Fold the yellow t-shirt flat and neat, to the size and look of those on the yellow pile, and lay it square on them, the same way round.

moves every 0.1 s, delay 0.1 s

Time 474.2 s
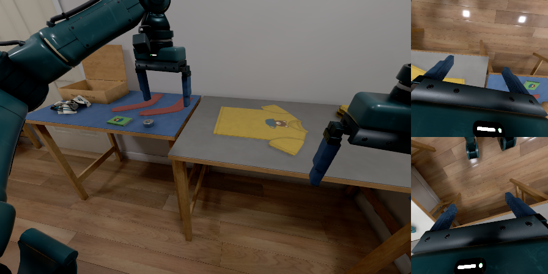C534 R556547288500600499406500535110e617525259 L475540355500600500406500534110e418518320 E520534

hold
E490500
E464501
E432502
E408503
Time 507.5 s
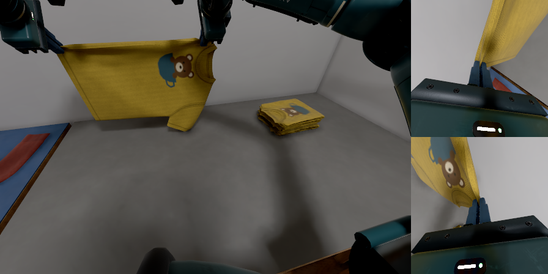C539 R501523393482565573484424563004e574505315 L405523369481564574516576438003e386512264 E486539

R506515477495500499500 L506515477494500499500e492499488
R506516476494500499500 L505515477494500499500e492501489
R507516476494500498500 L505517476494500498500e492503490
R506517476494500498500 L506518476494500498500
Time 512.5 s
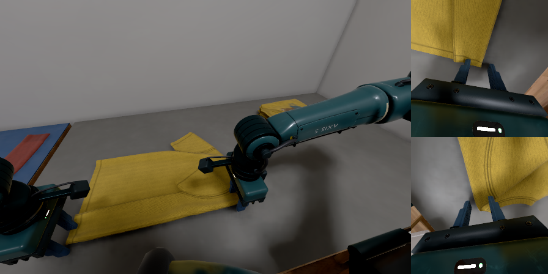C539 R522598309499600505476495597040e596526313 L427598285499600505524505403040e368534237 E486539

R500478502498500499500 L500477501497500500500
R499474505497500499500 L499473505497500499500e502487503
R497471511 L497472511498500499500e504486506
R495472518498500500500 L495472518498500500500
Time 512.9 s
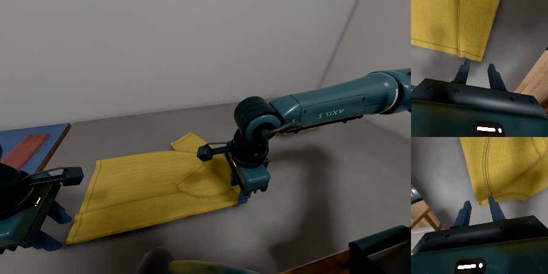C539 R522589310500600501476499597040e596523312 L426589286500600501524501403040e369530238 E486539

R493476526 L493476526498500500500
R493481530e492491502 L493481530
R495490520 L495490520
R498497507
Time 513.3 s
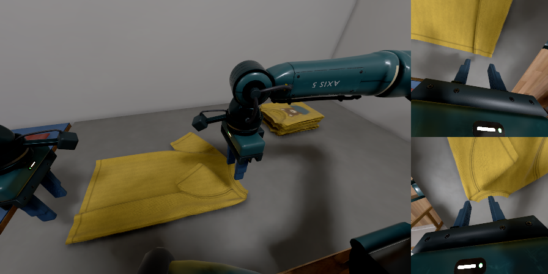C539 R519578321500600499476500597040e594518312 L424578297500600499524499403040e372525244 E486539

hold
R500500500500500500500
hold
hold
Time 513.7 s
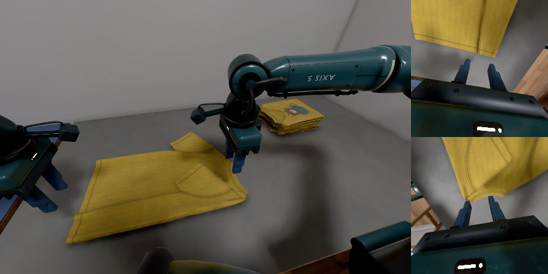C539 R519578321500600499476501597040e593518312 L423578298500600499524499403040e371525244 E486539

R492499514 L498499511501500500500
R484497529 L495498522
R479498537 L493498529
R478498538 L492498530
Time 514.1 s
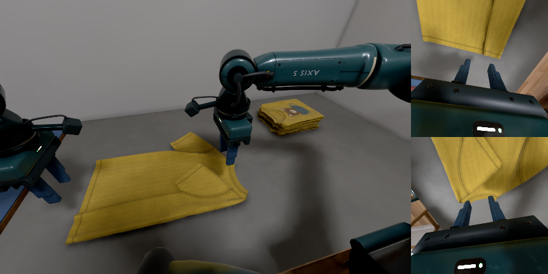C539 R513577331500600499476501597040e587518316 L422577305500600500524500403040e373524248 E486539

R477498539501500500500 L492498532501500500500
R476500540 L492499533e509496518
R475501541 L492501533e510496519
R475502541 L492501533e511498520
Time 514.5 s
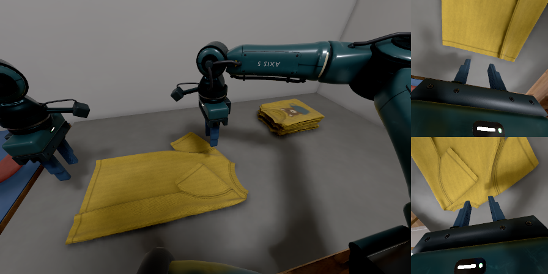C539 R503577348500600499476501597040e573519321 L418577319500600500524500403040e377523256 E486539

R474505541 L492504532e511500519
R474508540 L492507532
R474510538 L492510531
R475512537 L493512529
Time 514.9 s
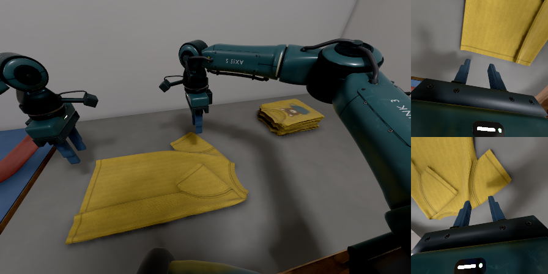C539 R493579365501600499476501597040e556523324 L415579333500600500524500403040e382524265 E486539

R476514535 L493513527
R478513530 L494512524
R486508518 L496508515
R495503507
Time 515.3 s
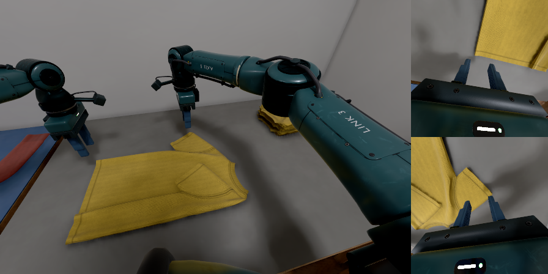C539 R484584376500600499476501597040e537529323 L412584342500600500524500403040e387527271 E486539

hold
hold
R502504500500500500500 L501503500500500499493
R504507500 L503507499
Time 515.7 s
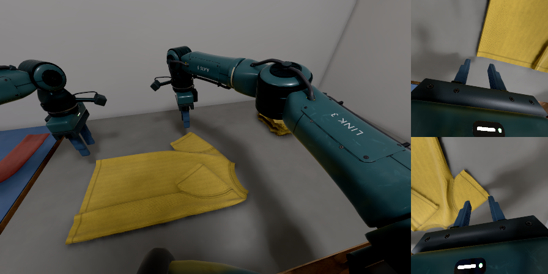C539 R484584377500600500475500597040e536529323 L412584342500600501524501403040e387527272 E486539

R506511500 L504511498
R506512500 L505512498
R505514500 L504513499
R504514500 L504515499
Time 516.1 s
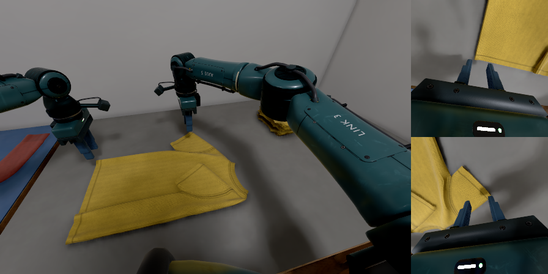C539 R487590377500600500475500597040e540532324 L414589342501600500524500403033e386530272 E486539

R503515500 L502516499
R502515500 L501515500e501503502
R500515499 L501514500
R500513500 L501513500
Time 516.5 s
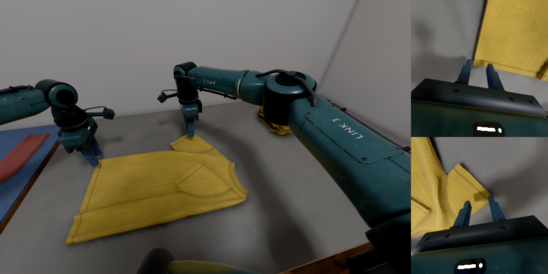C539 R488596377500600500475500597040e541535324 L415596341501600500524500403033e387532272 E486539

R500512500 L500512500
R500510500 L500509500
L500505500
R500501500
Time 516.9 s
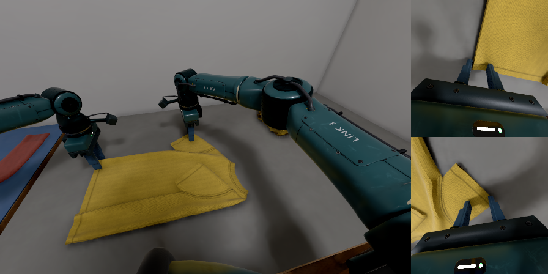C539 R488600377500600500475500597040e541537324 L415600341501600500524500403033e387533273 E486539

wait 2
R500501500
R500502500 L500501500
R500503500 L500502500
R500503500 L500503500
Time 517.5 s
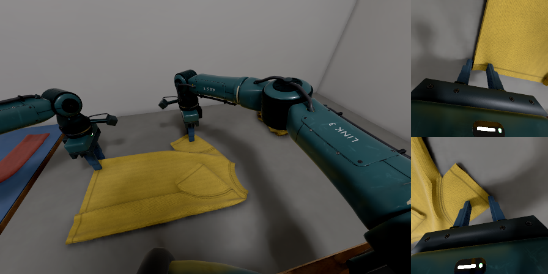C539 R488600377500600500475500597040e541537324 L415600341501600500524500403033e387534273 E486539

R500504500 L500504500
R500504500 L500504500
R500505500 L500503500
L500504501
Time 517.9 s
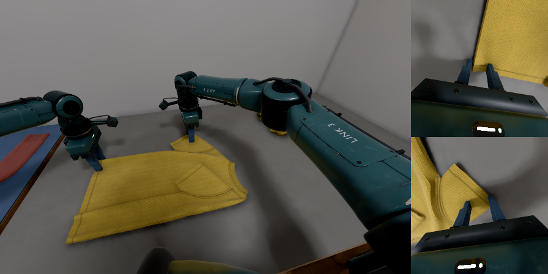C539 R487601377500600500475500597040e541537325 L415601341501600501524500403033e387534273 E486539

hold
hold
R500505500500500500490 L500504500500500500493
R500505500500500500490
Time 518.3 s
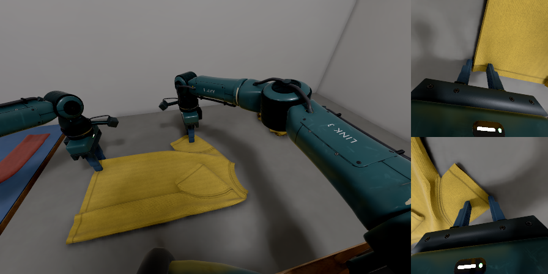C539 R487601377500600500475500597040e541538325 L415601342500600500524500403033e387534273 E486539

R500505500499500500500
R500504500 L499503501
R500504500499500500490 L499503501500500500490
R500505500500500500490 L499503501500500500490
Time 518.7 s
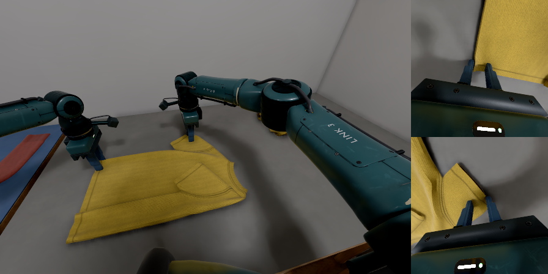C539 R487601377500600500475500597030e541538325 L415601341500600500524500403022e387534273 E486539

hold
R501504500499500500504 L500503501500500500503
R500505500499500500493 L499504501500500500494
L500504500500500500490
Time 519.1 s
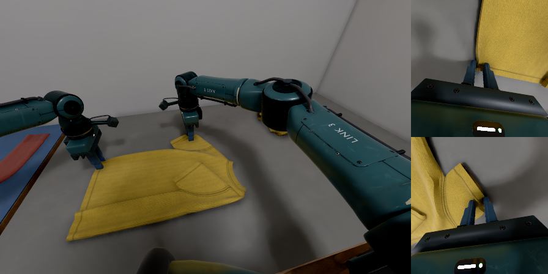C539 R487601377499600500476500597024e541538325 L415601342500600500524500403020e387534273 E486539

R500504499500500499490 L499503500500500500496
L499503501500500500503
R500505500499500500495 L500504500500500500495
hold
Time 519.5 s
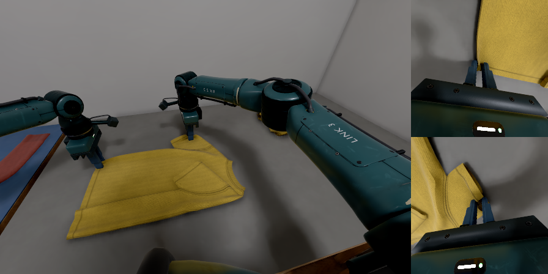C539 R487601377500600501476499597013e541537325 L415601342501600500524500403013e387534273 E486539

hold
L499503501500500500503
R500504500500500500495 L499504501500500500495
hold
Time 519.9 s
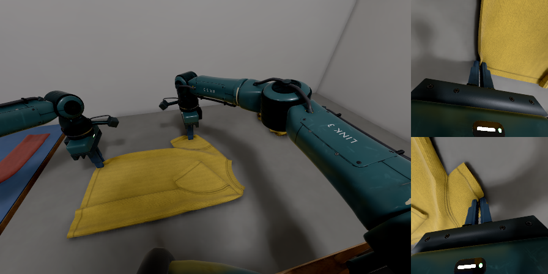C539 R487601377499600500476500597004e541538325 L415601342500600500524500403006e387534273 E486539

R501505500 L499503500
hold
L499504500
hold
R500504500
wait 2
R501498499500500499500 L499500500501500501500
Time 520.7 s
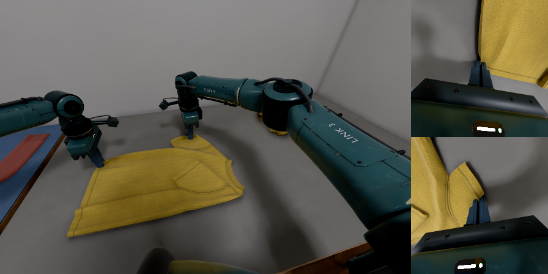C539 R487601377499600501476499597003e541537325 L415601342501600500524500403003e387534273 E486539

R501492499 L499497500502500501500
R501485498501500500500 L499494499503500501500
R501481496502501500500 L500491498504500501500
R501480494503501501500 L501489498504500501500
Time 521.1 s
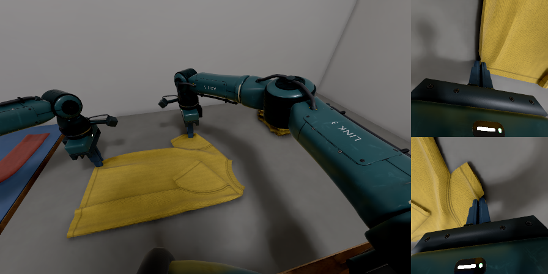C539 R488598376500600501475499597003e543535325 L415600341499600503524503403003e386534272 E486539

R502480493503500501500 L501489498505500501500
R503479491503500501500 L501489496505500501500
R503478487503500501500 L501489495505500501500
R504479484503500501500 L501489494505500502500
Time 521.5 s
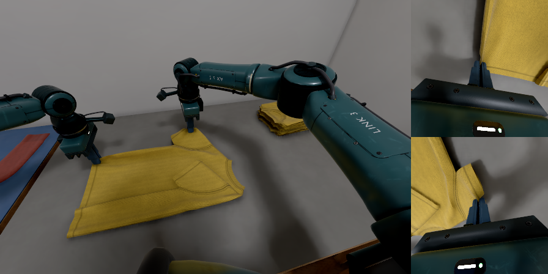C539 R488589373499600506476494597003e549529325 L415595340498600510524510403003e383532268 E486539

R505479482503500500500 L502489493505500502500
R506481479503500500500 L502490491505500502500
R506482476503500501500 L502491490506500501500
R507485473503500501500 L502492490506500501500
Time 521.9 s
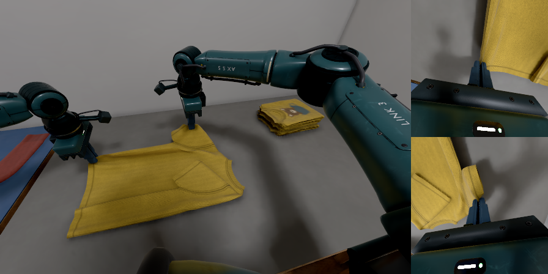C539 R491580364498599511476488596003e560522324 L416590336495598518524519405003e379529262 E486539

R507487472503500501500 L502493489506500501500
R508491470503500501500 L503495488506500502500
R508494469504500501500 L503496488506500502500e493496486
R508497469504500501500 L503498488506500502500
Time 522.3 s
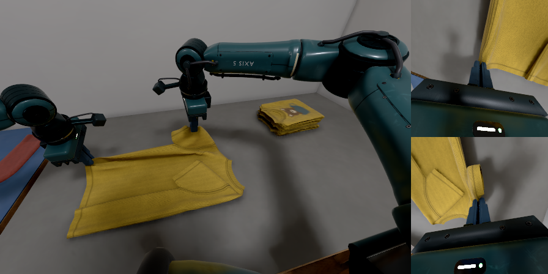C539 R494575352496599517476483596003e569517321 L417588331493596527523528407003e376528256 E486539

R508501469503500500500e515491494 L503500488506500502500
R508504469503500500500 L503502488506500502500
R508507470503500501500 L502503489506500501500
R507510473504500501500 L502505490506500501500
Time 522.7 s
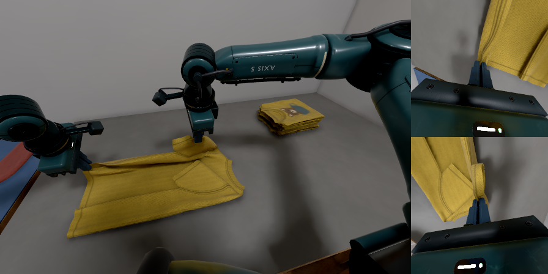C539 R497575339495597522476477594003e575515319 L419588326491593535522537410003e373529251 E486539

R507513475504500501500 L502506490506500501500
R506515477503500501500 L502507491506500502500
R505516480503500501500 L502508492506500502500
R504518484503500501500 L502509494505500501500
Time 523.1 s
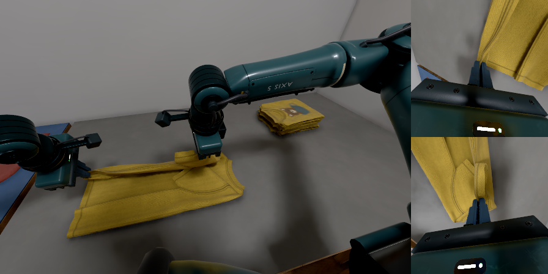C539 R500581328493596527477472593003e577516319 L419590322489589544521545413003e372531247 E486539

R504518486503500501500 L501509495505500501500
R503518489503500500500 L501509496505500501500
R502518491503500500500 L501508496505500501500
R501517494503500501500 L501508497504500501500
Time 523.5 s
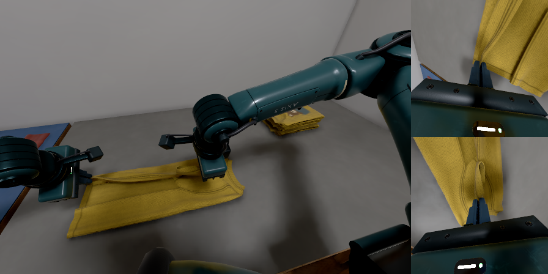C539 R501587323493595531477468592003e577518320 L420593321488586549521551416003e371533245 E486539

R502516496502500501500 L500507498504500501500
R501514497502500501500e496504502 L500507499504500501500
R500512498502500500500 L500506500503500501500
R500507499
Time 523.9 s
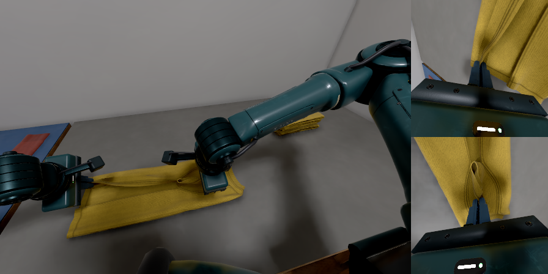C539 R501595321491593535477464590003e575521321 L420597319486583555520556420003e370536244 E486539

L501501500501500500500
hold
hold
R499494504501500501500 L499498501
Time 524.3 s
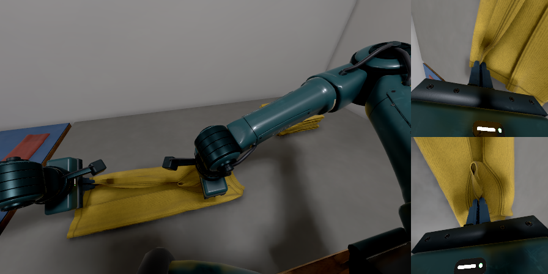C539 R501596321492593535477464590003e575522321 L420598320486582556520557421003e370536244 E486539

R498489508 L499496502
R498487509501500501500
R498489508501500500515 L500498501500500501514
R498492506501500500509 L500499500500500501509
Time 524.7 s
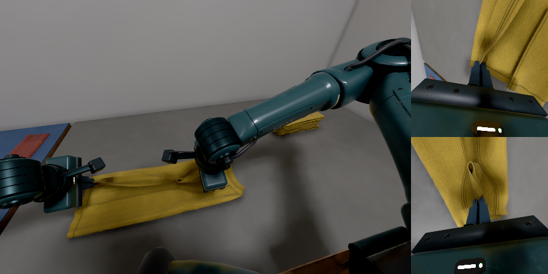C539 R501592324491593536478463590003e576520320 L420597320486582556520557421004e370536244 E486539

R499496503500500500521 L500500499500500500518
R500498499 L500500498
R501499496500500500521 L501500496500500500522
R502500493499500500500 L502499494
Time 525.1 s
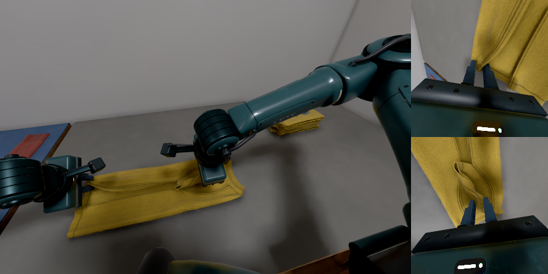C539 R501590325491593536478462590024e577519320 L420596320486582556520557421023e370536244 E486539

R502500492498500500508 L502498493500500500508e500495498
R503499491497500499500 L501496492499500500500e499494496
R503496490496500499500 L500493491498500499500
R501491489495500499500 L496490491495500499500
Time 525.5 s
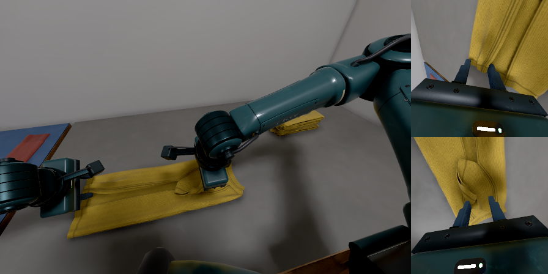C539 R502590321492594533477466591041e577519320 L421595316486582555520557420040e369534242 E486539

R499486490493500498500 L493486491493500499500
R496483492492500497500 L489483493491499498500
R492482493491500497500 L487481496490499497500
R488482492491500498500 L487479500488500497500
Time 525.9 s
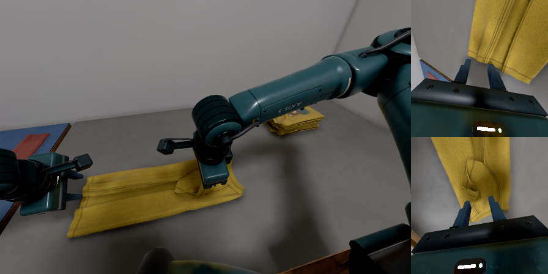C539 R501585317494597525477474594041e577516319 L418590313487587547521549415040e369532239 E486539

R485483492491500498500 L489479503487500497500
R484486494492500498500 L491481506487500497500
R484490495493500498500 L492485506488500497500
R490495497 L496492504
